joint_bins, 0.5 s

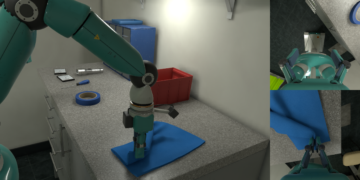R joints 63 7 105 -11 51 1, 222 -580 42, 0 1 -100, -85 -53 -1, 4. L joints -37 30 83 -16 80 42, 439 -3 192, 0 0 -100, 0 -100 0, 96. Torso joints 537. Camera -321 -706 454, 90 24 -37, 27 -96 4

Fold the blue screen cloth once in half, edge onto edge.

132 131 129 128 122 127 84 128 128 128 128 128 128 255 128
